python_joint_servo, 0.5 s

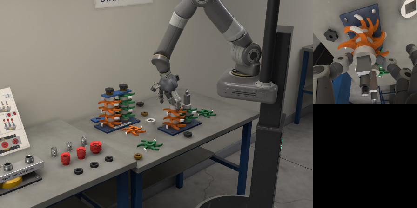R joints -45 36 -33 127 1 44 36, 411 48 150, -19 -25 -95, 73 -68 3, 46, tips 0 -37 176, 30 95 176, 0 33 178, -30 102 174. Torso joints 865. Base. Camera -224 1955 903, 34 -87 -35, -93 -36 1
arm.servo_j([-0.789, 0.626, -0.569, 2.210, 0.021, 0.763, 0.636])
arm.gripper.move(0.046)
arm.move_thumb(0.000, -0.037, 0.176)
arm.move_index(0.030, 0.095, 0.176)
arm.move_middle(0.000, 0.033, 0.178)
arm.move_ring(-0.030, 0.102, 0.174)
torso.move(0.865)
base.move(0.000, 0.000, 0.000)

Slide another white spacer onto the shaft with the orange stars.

arm.servo_j([-0.802, 0.604, -0.582, 2.212, 0.001, 0.785, 0.639])
arm.gripper.move(0.057)
arm.move_thumb(0.000, -0.043, 0.176)
arm.move_index(0.030, 0.099, 0.174)
arm.move_middle(0.000, 0.040, 0.178)
arm.move_ring(-0.030, 0.106, 0.172)
